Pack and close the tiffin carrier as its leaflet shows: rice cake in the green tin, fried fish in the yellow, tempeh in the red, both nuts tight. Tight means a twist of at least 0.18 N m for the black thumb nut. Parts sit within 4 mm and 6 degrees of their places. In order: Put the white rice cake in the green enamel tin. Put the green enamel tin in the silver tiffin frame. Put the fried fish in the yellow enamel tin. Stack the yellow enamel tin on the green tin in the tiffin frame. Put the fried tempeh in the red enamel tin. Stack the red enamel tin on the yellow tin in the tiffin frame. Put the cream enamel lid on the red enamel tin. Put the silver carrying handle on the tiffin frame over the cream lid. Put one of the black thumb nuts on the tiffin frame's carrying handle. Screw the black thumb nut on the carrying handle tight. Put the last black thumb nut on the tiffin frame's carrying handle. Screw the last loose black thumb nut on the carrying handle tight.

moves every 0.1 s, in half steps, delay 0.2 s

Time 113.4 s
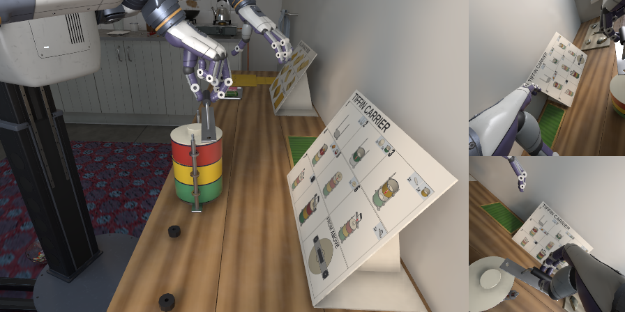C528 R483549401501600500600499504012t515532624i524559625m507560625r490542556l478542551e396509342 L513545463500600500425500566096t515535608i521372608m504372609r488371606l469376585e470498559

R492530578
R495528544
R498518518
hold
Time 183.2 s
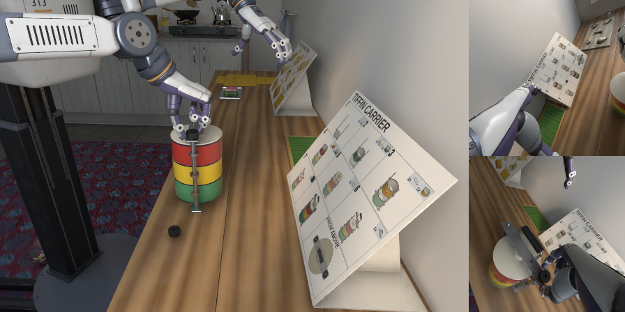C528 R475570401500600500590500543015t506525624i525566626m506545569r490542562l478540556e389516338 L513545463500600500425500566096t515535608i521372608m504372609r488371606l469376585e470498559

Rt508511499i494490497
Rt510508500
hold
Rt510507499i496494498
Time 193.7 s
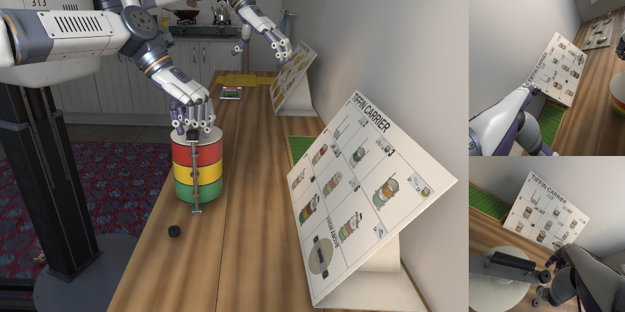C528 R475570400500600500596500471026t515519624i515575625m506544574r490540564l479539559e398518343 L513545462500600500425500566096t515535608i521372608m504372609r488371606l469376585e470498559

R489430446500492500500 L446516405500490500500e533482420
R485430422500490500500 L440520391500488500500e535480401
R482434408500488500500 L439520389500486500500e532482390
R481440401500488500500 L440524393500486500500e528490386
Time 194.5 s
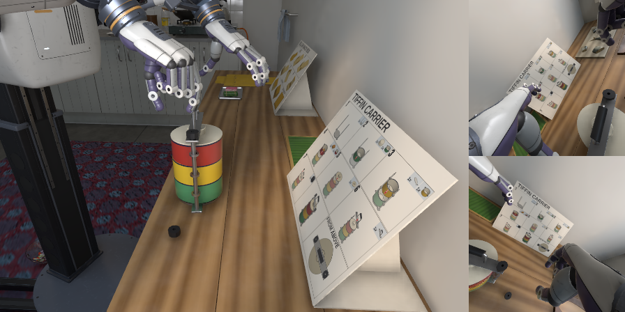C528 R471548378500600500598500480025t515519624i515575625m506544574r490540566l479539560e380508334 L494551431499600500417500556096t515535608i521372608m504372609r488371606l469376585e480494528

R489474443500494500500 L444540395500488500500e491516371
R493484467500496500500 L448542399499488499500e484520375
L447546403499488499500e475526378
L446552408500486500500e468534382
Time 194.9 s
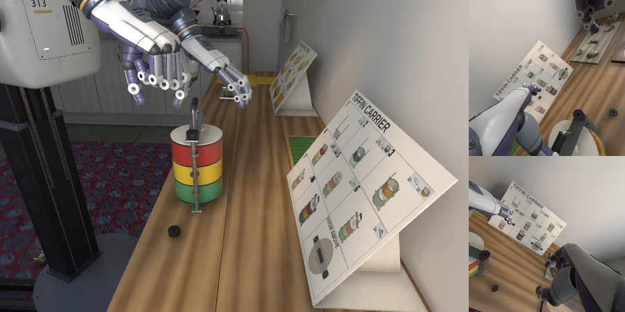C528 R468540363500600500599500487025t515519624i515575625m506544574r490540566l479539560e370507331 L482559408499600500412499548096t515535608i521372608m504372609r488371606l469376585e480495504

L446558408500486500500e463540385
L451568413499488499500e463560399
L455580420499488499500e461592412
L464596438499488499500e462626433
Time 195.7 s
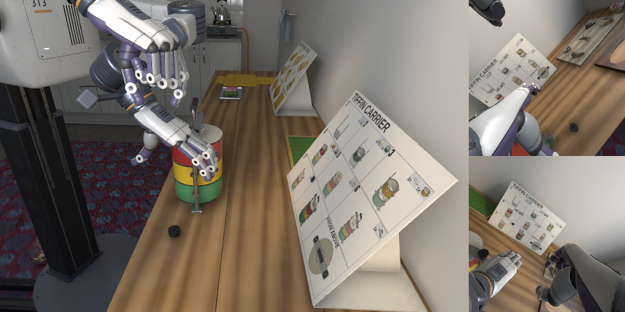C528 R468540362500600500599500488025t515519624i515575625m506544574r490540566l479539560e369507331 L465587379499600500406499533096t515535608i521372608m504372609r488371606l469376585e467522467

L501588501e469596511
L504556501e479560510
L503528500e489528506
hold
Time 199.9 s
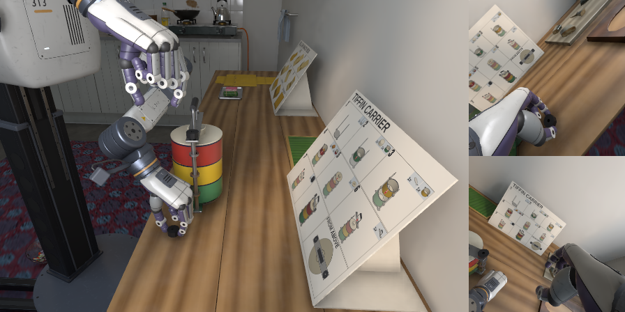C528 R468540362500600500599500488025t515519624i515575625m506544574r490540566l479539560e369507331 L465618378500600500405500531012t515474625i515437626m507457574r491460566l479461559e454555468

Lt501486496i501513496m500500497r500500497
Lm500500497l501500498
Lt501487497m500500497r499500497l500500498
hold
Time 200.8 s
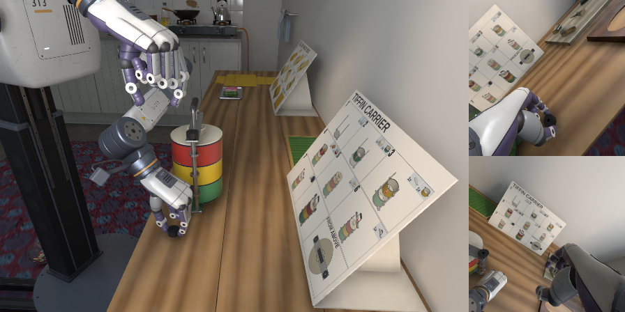C528 R468540362500600500599500488025t515519624i515575625m506544574r490540566l479539560e369507331 L465618378500600500405500531011t515473625i515438626m507456566r491460558l479461553e454555468

L501474499m500499499r500499499l500499499
L504444499
L506408500
L503390503r499498499l500499499e532452504
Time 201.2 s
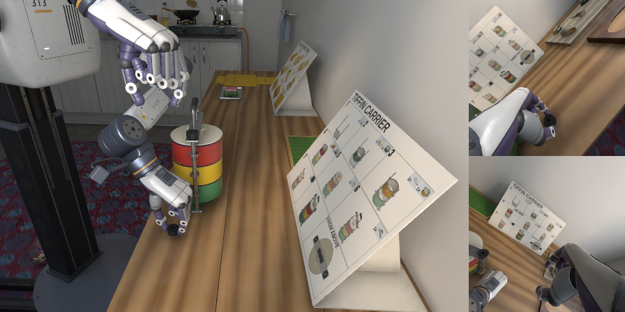C528 R468540362500600500599500488025t515519624i515575625m506544574r490540566l479539560e369507331 L465616378500600500405500531011t515473625i515438626m507456563r490459557l478459552e454554468

L499382501e531446500
L497382503e530432496
L496384501e530420493
L500382506500496500500e531402492
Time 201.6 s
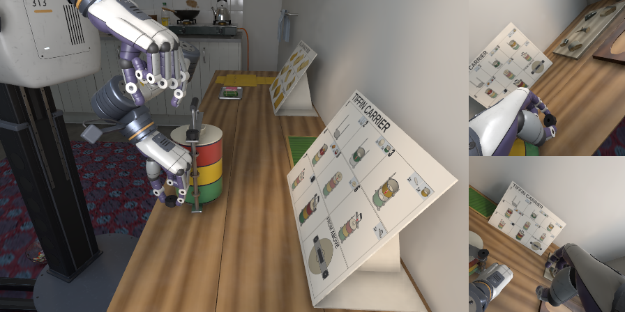C528 R468540362500600500599500488025t515519624i515575625m506544574r490540566l479539560e369507331 L465598378500600500405500531011t515473625i515438626m507455563r490457556l478458551e459546468

L504386521500486500500e531398500
L510390541500476500500e531390512
L514400562501472501500e534396529
L519408577501470501500e535402541
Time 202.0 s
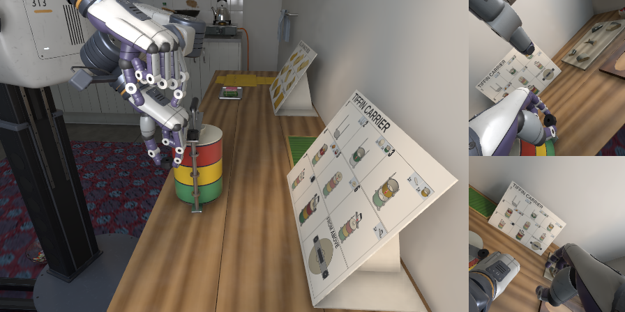C528 R468540362500600500599500488025t515519624i515575625m506544574r490540566l479539560e369507331 L465574381500600499403500526011t515473625i515438626m507455563r490457556l478458550e465530467

L522422588501470501500e532410553
L525430594501470501500e528404560
L523444603501470501500e524398569
L525450608501470501500e516392576
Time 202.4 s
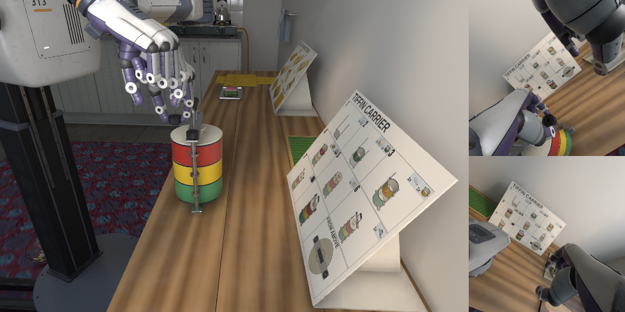C528 R468540362500600500599500488025t515519624i515575625m506544574r490540566l479539560e369507331 L469557395500600499400500507011t515473625i515438626m507455563r490457556l478458550e472511474

L525466613501470501500e514412582
L527476616501470501500e511432588
L529496618501470501500e505438588
L527514613501470501500e502450582
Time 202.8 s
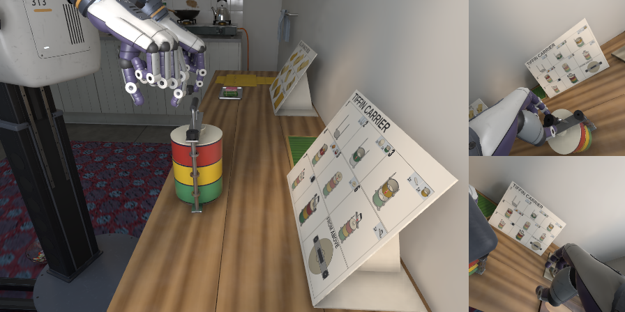C528 R468540362500600500599500488025t515519624i515575625m506544574r490540566l479539560e369507331 L473548415500600499401500488011t515473625i515438626m507455563r490457556l478458550e475492489

L522544602501470501500e505484565
L516568585501470501500e514520545
L511578554501474501500e515538518
L508570528501480499500
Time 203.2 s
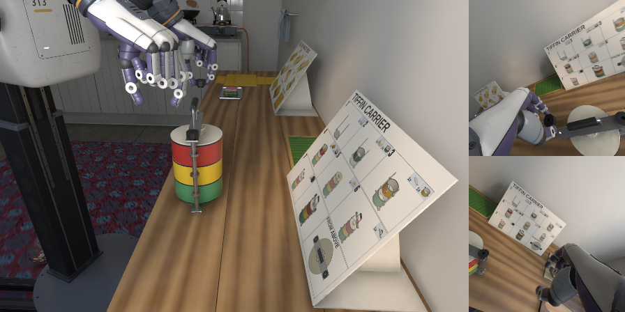C528 R468540362500600500599500488025t515519624i515575625m506544574r490540566l479539560e369507331 L478551434500600499404500471011t515473625i515438626m507455563r490457556l478458550e477484504

L503548509501488499500
L501524501500494500500
hold
hold
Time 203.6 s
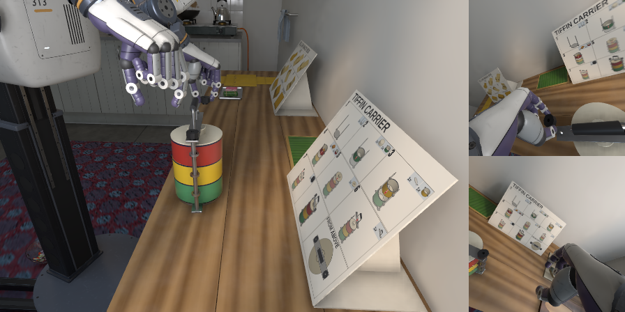C528 R468540362500600500599500488025t515519624i515575625m506544574r490540566l479539560e369507331 L479564442500600499409500458011t515473625i515438626m507455563r490457556l478458550e479490506

hold
hold
hold
L492500494
L483502491
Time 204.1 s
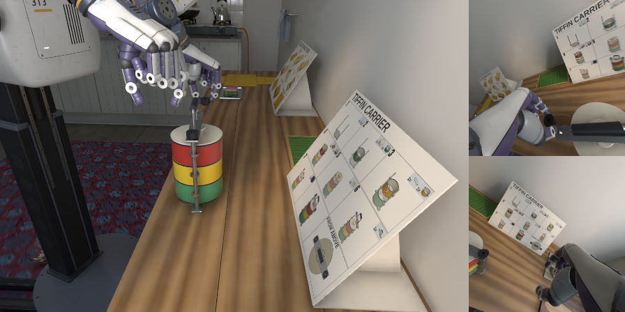C528 R468540362500600500599500488025t515519624i515575625m506544574r490540566l479539560e369507331 L479564442500600499409499458011t515473625i515438626m507455563r490457556l478458550e479491506

L479504490
L480504489
L486504491
L490504493
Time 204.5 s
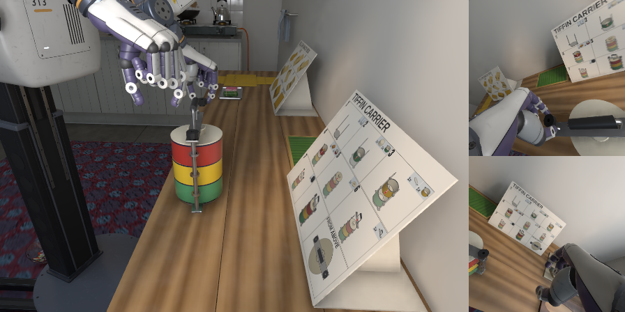C528 R468540362500600500599500488025t515519624i515575625m506544574r490540566l479539560e369507331 L477565440500600499409499458011t515473625i515438626m507455563r490457556l478458550e479491504

hold
L500502500
L501504501
hold
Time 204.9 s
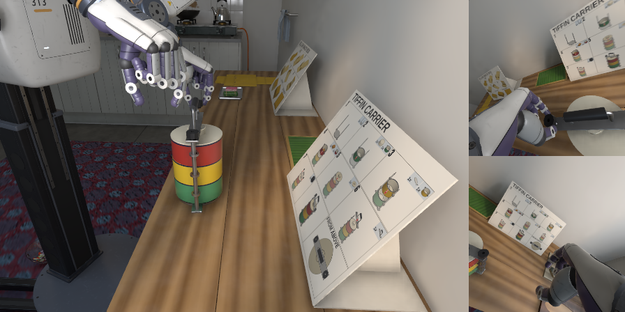C528 R468540362500600500599500488025t515519624i515575625m506544574r490540566l479539560e369507331 L475566439500600499409499458011t515473625i515438626m507455563r490457556l478458550e479492502

hold
hold
L499500501
L497502500
L497504500
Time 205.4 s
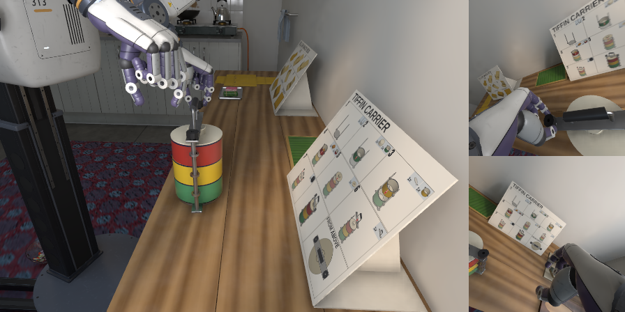C528 R468540362500600500599500488025t515519624i515575625m506544574r490540566l479539560e369507331 L475566439500600499409499458011t515473625i515438626m507455563r490457556l478458550e479492502

L499506499
L500506500
hold
L500504500
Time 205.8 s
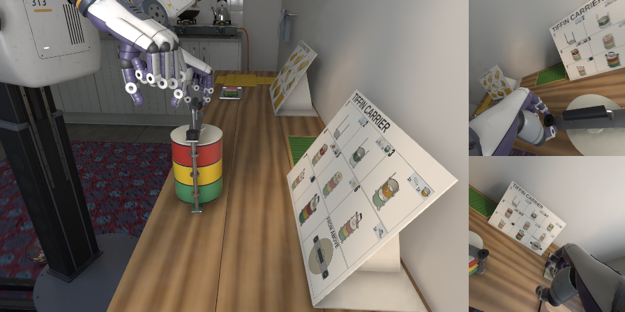C528 R468540362500600500599500488025t515519624i515575625m506544574r490540566l479539560e369507331 L475567439500600499409499458011t515473625i515438626m507455563r490457556l478458550e479493502

L500504500
L500504500
L500504500
L499504499
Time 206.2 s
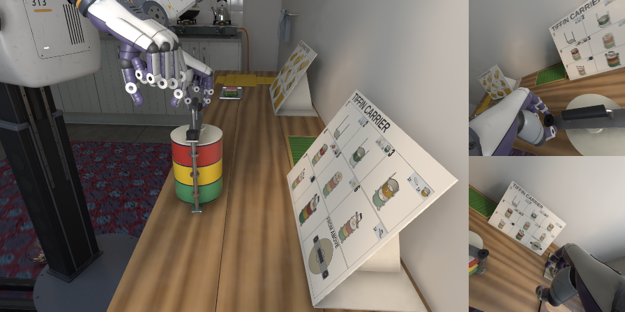C528 R468540362500600500599500488025t515519624i515575625m506544574r490540566l479539560e369507331 L475568439500600499409499458011t515473625i515438626m507455563r490457556l478458550e479493502

L499506501
L499506501
hold
L500500500
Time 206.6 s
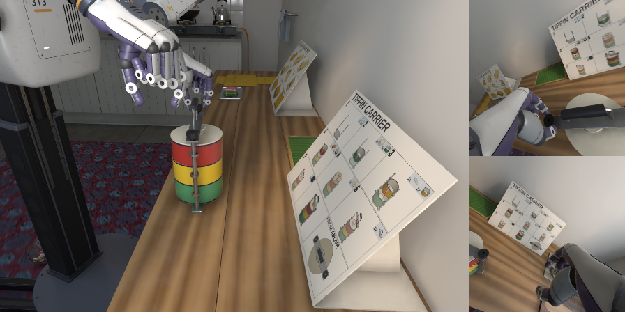C528 R468540362500600500599500488025t515519624i515575625m506544574r490540566l479539560e369507331 L475568439500600499409499458011t515473625i515438626m507455563r490457556l478458550e479493501

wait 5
Lt501490498i502510498
Lt500497499i500503499m500500501r500500501l500500501
Lt500504500i500496500m500500502r500501502l500501502
Lt500504500i500496500m500500503r500501502
Li500497500m500500503r500501502l501501502
Lt500502500r500500502
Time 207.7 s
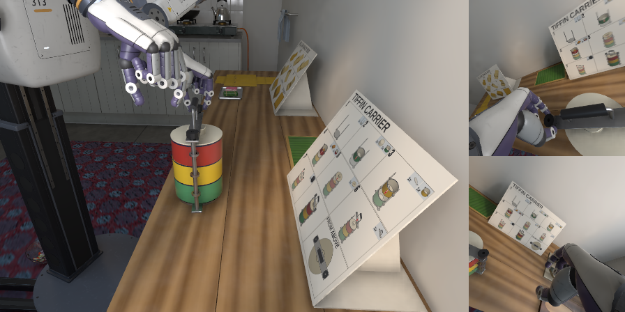C528 R468540362500600500599500488025t515519624i515575625m506544574r490540566l479539560e369507331 L475569439500600499409499458013t515474625i515436626m507455564r490458557l478458552e479494501

Lm500500502r500500502
Lt500499500i500501500l500500501
Lt500495499i500506499m500500502r500500501
Lt501489499i501511498r500500501l500500501
Lt501487498i502513497
Lt498489498r500500501
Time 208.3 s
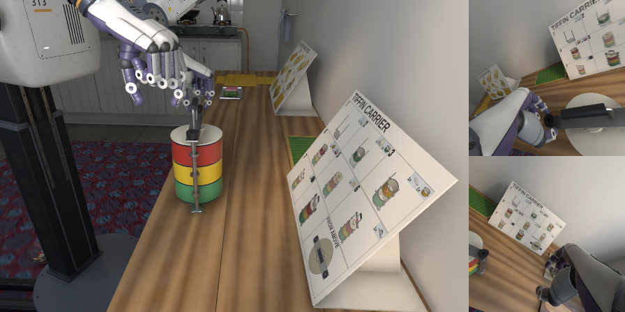C528 R468540362500600500599500488025t515519624i515575625m506544574r490540566l479539560e369507331 L475569439500600499409499458015t515476624i515435626m507456568r490458560l478459554e479494501

Li502511497
Lt497489498i503511497
Lt496488498i504512497m500500501l501500501
Lt496487498i505512497
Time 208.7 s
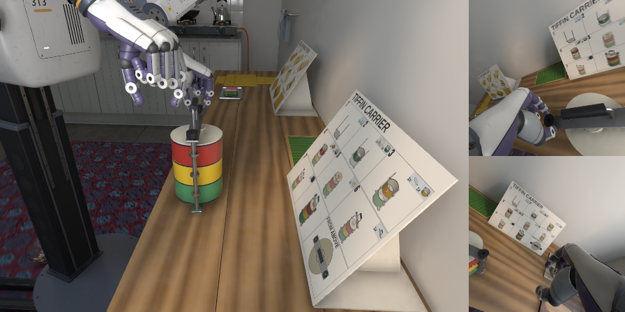C528 R468540362500600500599500488025t515519624i515575625m506544574r490540566l479539560e369507331 L475569439500600499409499458011t515473625i516437626m507456569r490458561l478459555e479494501

Lt496486498i504513497
Lt498486498i503513497
Lt500486498i501513496
Lt501486498i499513496
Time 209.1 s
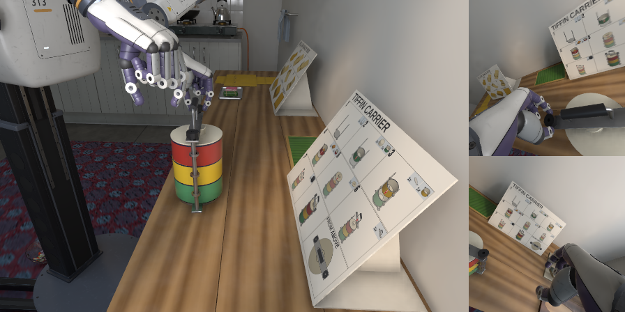C528 R468540362500600500599500488025t515519624i515575625m506544574r490540566l479539560e369507331 L474569439500600499409499458009t508471625i523439626m507456570r490458561l479459556e479494501

Lt496498500i502502500
Lt495501500i504499500
Li503498500
Lt502504500i499495500
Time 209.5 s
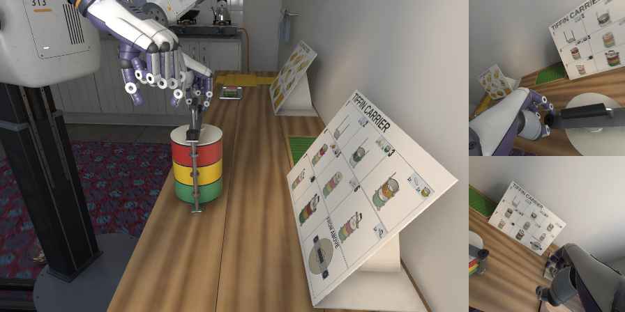C528 R468540362500600500599500488025t515519624i515575625m506544574r490540566l479539560e369507331 L474569439500600499409499458004t503468625i528443626m507456570r490458561l479459556e479494501

Lt509507500i492493500
Lt514508500i487493500
Lt513506500i488496500
Lt508499499i493502499
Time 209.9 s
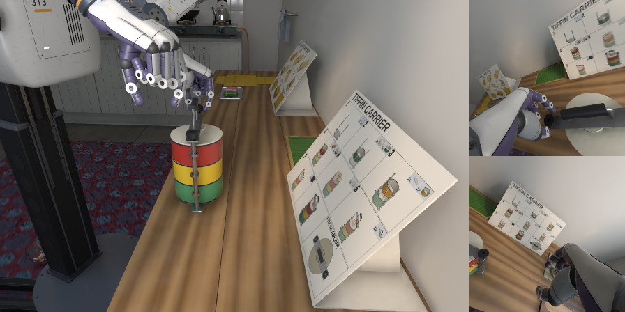C528 R468540362500600500599500488025t515519624i515575625m506544574r490540566l479539560e369507331 L475569439500600499409499458011t503472625i528437626m507456570r490458561l479459556e479494501

Lt503492498i497508498
Lt501487498i500512498
Lt498488498i501512498
Li502511497
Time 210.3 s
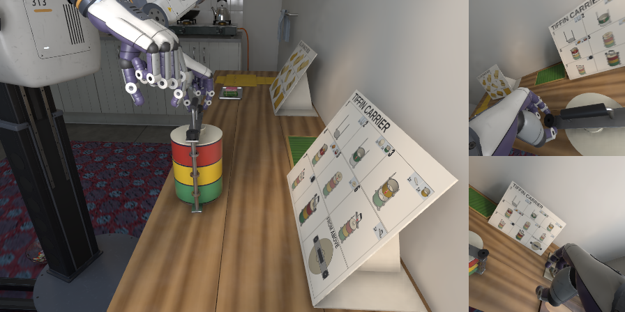C528 R468540362500600500599500488025t515519624i515575625m506544574r490540566l479539560e369507331 L475569439500600499409499458014t515474624i516436625m507456570r490458561l479459556e479494501

Lt498489498i504511497
Lt497488498i504512497
Lt496487498i504512497
Lt497486497i504513496
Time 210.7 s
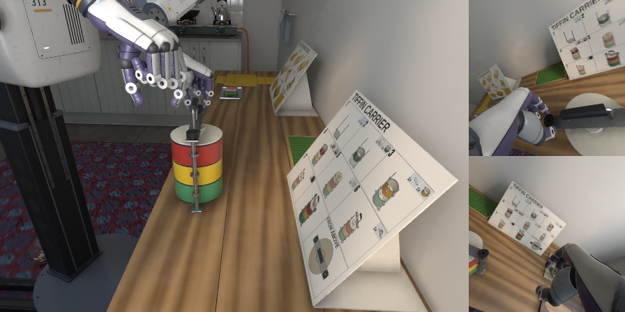C528 R468540362500600500599500488025t515519624i515575625m506544574r490540566l479539560e369507331 L475569439500600499409500458012t514473625i517438626m507456570r490458561l479459556e479494501

Lt497486497
Lt499485498i502514496
Lt500485498
Lt496496500i502503500
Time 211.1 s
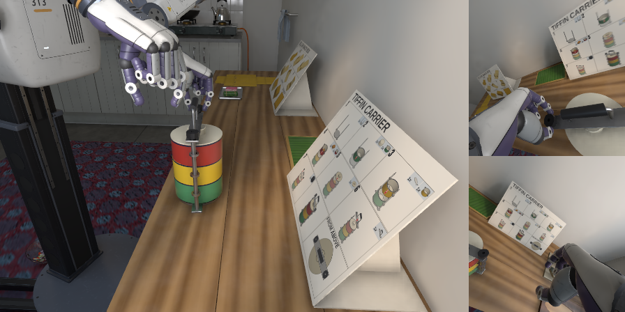C528 R468540362500600500599500488025t515519624i515575625m506544574r490540566l479539560e369507331 L474569439500600499409499458009t507471625i524439626m507456570r490458561l479459556e479494501

Lt496499500i503500500
Lt496501500i504499500
Lt499503500i501497500
Lt506506500i495494500
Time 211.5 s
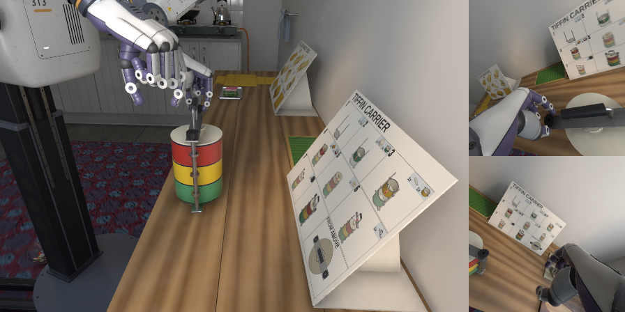C528 R468540362500600500599500488025t515519624i515575625m506544574r490540566l479539560e369507331 L474569439500600499409499458005t501469625i529442626m507456570r490458561l479459556e479494501

Lt512508500i488493500
Lt514506500i487495500
Lt510502499i491499499
Lt505495499i496506499
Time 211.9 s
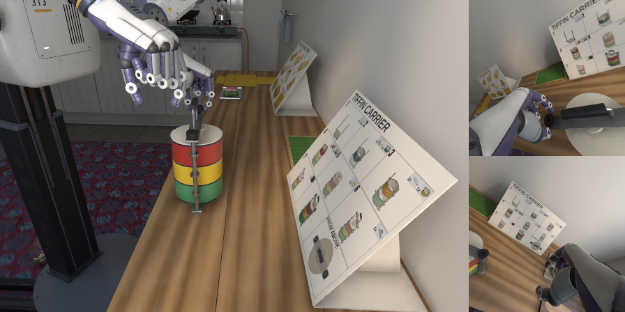C528 R468540362500600500599500488025t515519624i515575625m506544574r490540566l479539560e369507331 L475569439500600499409499458013t506474625i525436626m507456570r490458561l479459556e479494501

Lt502489498i499511498
Lt501487498i501512498
Lt498489498i502512497
Lt498489498i503511497
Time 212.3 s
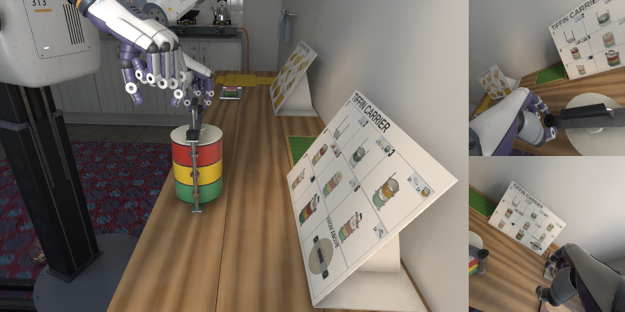C528 R468540362500600500599500488025t515519624i515575625m506544574r490540566l479539560e369507331 L475569439500600499409499458013t515474624i515437626m507456570r490458561l479459556e479494501

Lt497488498i504512497
Lt496488497i504512496
Lt496487497i504513496
Lt497486498i503513496
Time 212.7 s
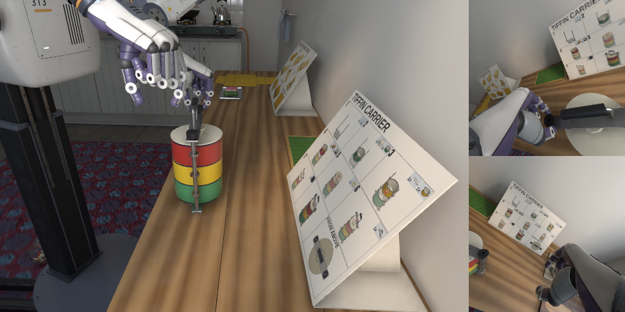C528 R468540362500600500599500488025t515519624i515575625m506544574r490540566l479539560e369507331 L475569439500600499409499458012t513473625i518437626m507456570r490458561l479459556e479494501

Lt498485498i502514496
Li501514497
Lt502486498
Lt496498500i502502500
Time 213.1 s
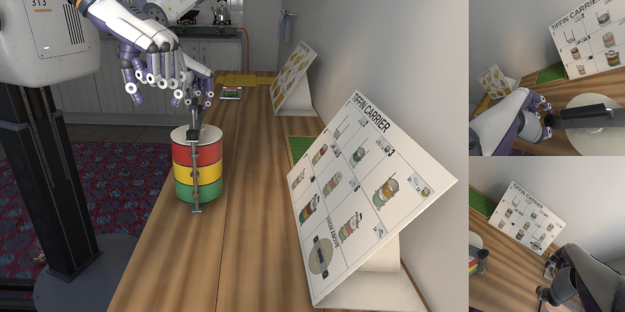C528 R468540362500600500599500488025t515519624i515575625m506544574r490540566l479539560e369507331 L475569439500600499409499458008t505471625i525440626m507456570r490458561l479459556e479494501

Lt495501500i503498499
L500502500t497502500i502497499
Lt503505500i498495500
Lt510507500i491493500
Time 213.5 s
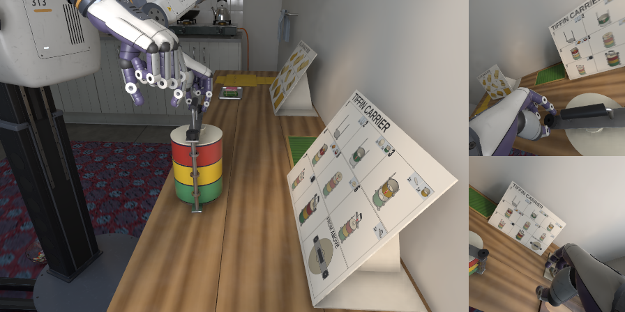C528 R468540362500600500599500488025t515519624i515575625m506544574r490540566l479539560e369507331 L475569439500600499409499458005t500469625i530442626m507456570r490458561l479459556e479494501

Lt514507500i487494500
Lt512503500i489497500
Lt507497499i494503499
Lt503491498i498509498
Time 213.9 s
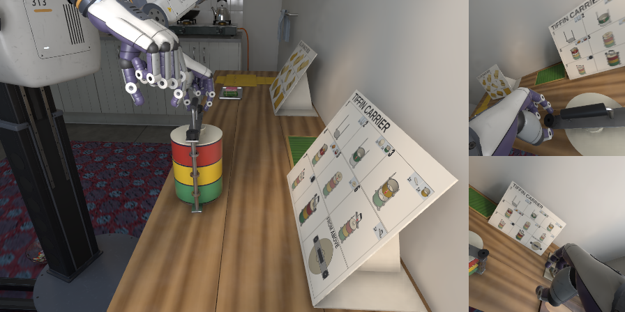C528 R468540362500600500599500488025t515519624i515575625m506544574r490540566l479539560e369507331 L474569439500600499409499458015t509475625i522435626m507456570r490458561l479459556e479494501

Lt501488498i500513498
Lt499488498i502512498
Lt498489498i503512497
Lt497488498
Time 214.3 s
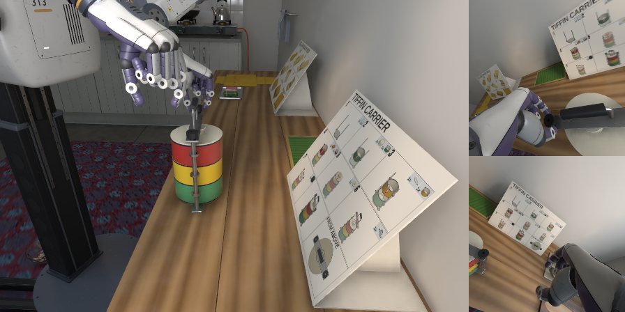C528 R468540362500600500599500488025t515519624i515575625m506544574r490540566l479539560e369507331 L475569439500600499409499458013t515474624i515436626m507456570r490458561l479459556e479494501

Li504512496
Lt496487497i504513496
Lt496486497i504513496
Lt497485498i502514497
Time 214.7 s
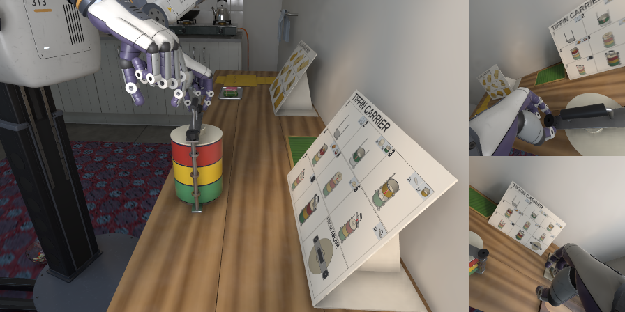C528 R468540362500600500599500488025t515519624i515575625m506544574r490540566l479539560e369507331 L475569439500600499409500458012t512473625i518437626m507456570r490458561l479459556e479494501

Lt499485498i501514496
Lt501485498i500514496
Lt497497500i503503500
Lt495500500i503500500
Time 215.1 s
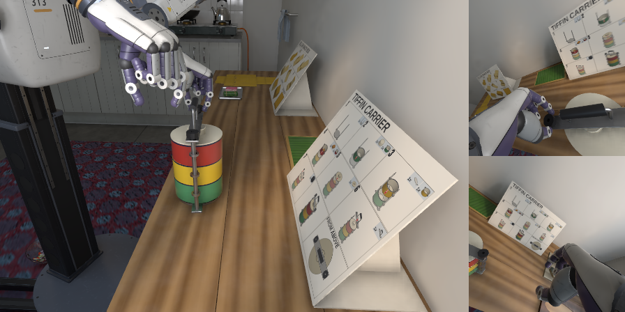C528 R468540362500600500599500488025t515519624i515575625m506544574r490540566l479539560e369507331 L475569439500600499409499458007t504470625i526441626m507456570r490458561l479459556e479494501

Lt496502500i503498500
Lt500504499i499496499
Lt507507500i493493500
Lt513507500i488493500
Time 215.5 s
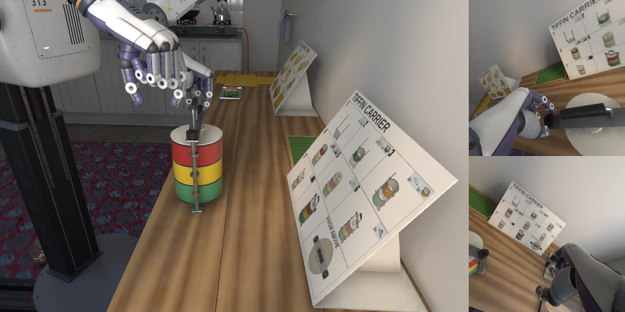C528 R468540362500600500599500488025t515519624i515575625m506544574r490540566l479539560e369507331 L474569439500600499409499458005t499469625i531442626m507456570r490458561l479459556e479494501

Lt513506500i487495500
Lt509500499i492501499
L500500500t504493499i497507499
Lt502488498i500512498
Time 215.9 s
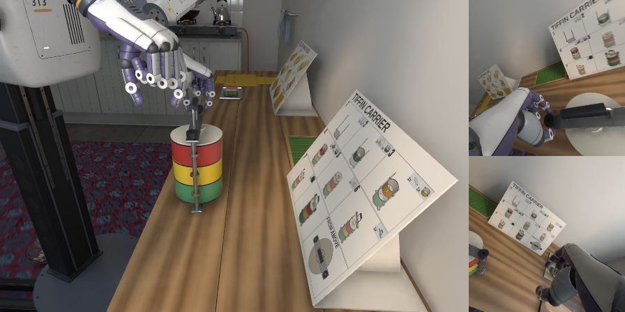C528 R468540362500600500599500488025t515519624i515575625m506544574r490540566l479539560e369507331 L474569439500600499409499458017t511476625i519434626m507456570r490458561l479459556e479494501

Lt499488498i502513497
hold
Lt498489498i503512497
Lt497488498i503512497
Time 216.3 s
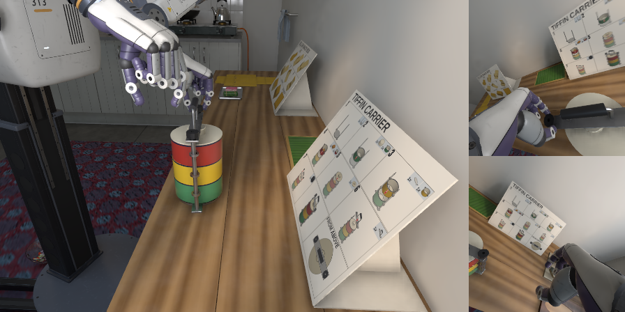C528 R468540362500600500599500488025t515519624i515575625m506544574r490540566l479539560e369507331 L475569439500600499409499458012t515473624i515437626m507456570r490458561l479459556e479494501

Lt497488498i504513497
Lt497487498i504513496
Lt498486498i504513496
Lt499486498i502514496
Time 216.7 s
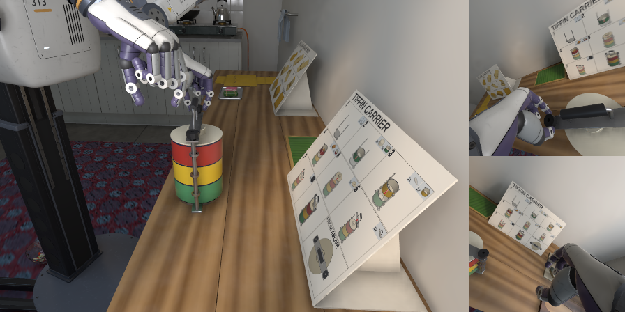C528 R468540362500600500599500488025t515519624i515575625m506544574r490540566l479539560e369507331 L475569439500600499409499458011t510472625i519438626m507456570r490458561l479459556e479494501

Lt501486499
Lt497497500i502503500
Lt497500500i503500500
Lt496502500i504499500
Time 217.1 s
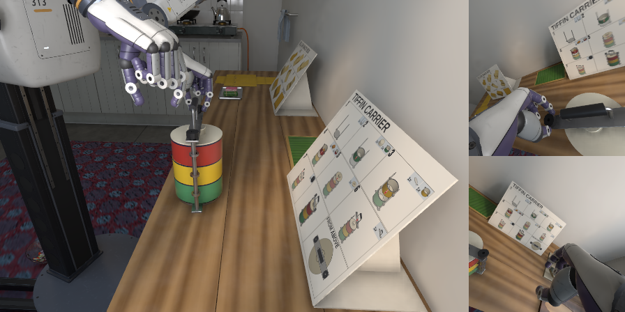C528 R468540362500600500599500488025t515519624i515575625m506544574r490540566l479539560e369507331 L474569439500600499409499458004t503468625i527442626m507456570r490458561l479459556e479494501

Lt498503500i501498500
Lt504506500i496494500
Lt511508500i490493500
Lt514507500i487494500
